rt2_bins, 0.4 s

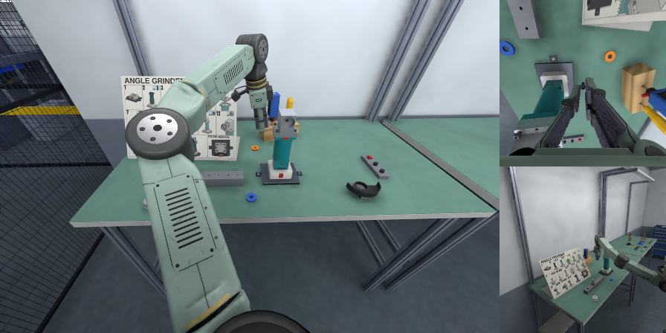R 854 59 178, 16 -14 -98, 98 17 13, 8. Base. Head 9 39. Camera 241 13 481, 77 12 -63, 15 -99 0

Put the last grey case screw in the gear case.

0 142 65 166 144 140 132 240 128 128 128 128 128
